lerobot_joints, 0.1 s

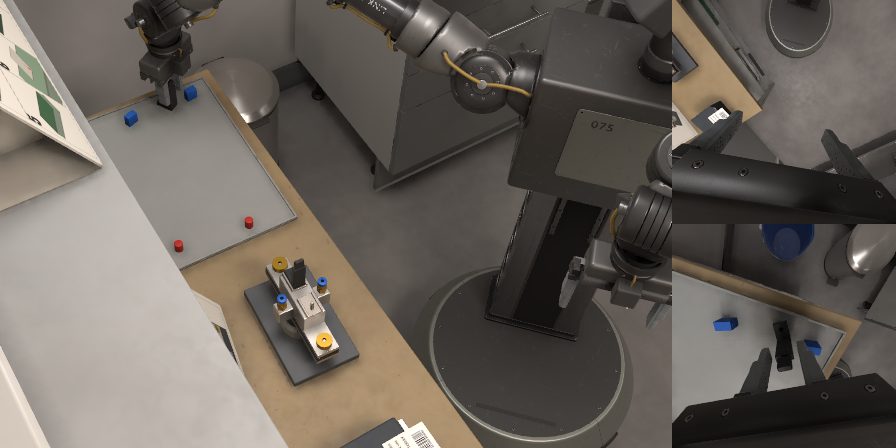R joints 37 116 -97 69 -41 38 -19, 18 -845 52, 0 0 -100, -98 22 0, 36. L joints 150 -7 -124 89 -46 60 -168, 457 -20 342, 0 0 -100, 0 100 0, 110. Torso joints 705. Base. Camera 1225 -267 1502, -56 -11 -82, -25 97 5
{"right_j1.pos": 36.8, "right_j2.pos": 116.4, "right_j3.pos": -96.5, "right_j4.pos": 68.6, "right_j5.pos": -41.0, "right_j6.pos": 38.3, "right_j7.pos": -18.9, "right_grip.pos": 33, "left_j1.pos": 149.8, "left_j2.pos": -7.0, "left_j3.pos": -124.2, "left_j4.pos": 88.6, "left_j5.pos": -45.7, "left_j6.pos": 60.1, "left_j7.pos": -168.2, "left_grip.pos": 100, "t1.pos": 705.1, "forward.pos": 0.0, "left.pos": 0.0, "turn_left.pos": 0.0}

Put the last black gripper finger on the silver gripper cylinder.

{"right_j1.pos": 36.8, "right_j2.pos": 116.4, "right_j3.pos": -96.6, "right_j4.pos": 68.5, "right_j5.pos": -41.0, "right_j6.pos": 38.3, "right_j7.pos": -19.0, "right_grip.pos": 9, "left_j1.pos": 149.8, "left_j2.pos": -7.0, "left_j3.pos": -124.2, "left_j4.pos": 88.7, "left_j5.pos": -45.7, "left_j6.pos": 60.1, "left_j7.pos": -168.2, "left_grip.pos": 100, "t1.pos": 705.1, "forward.pos": 0.0, "left.pos": 0.1, "turn_left.pos": 0.0}
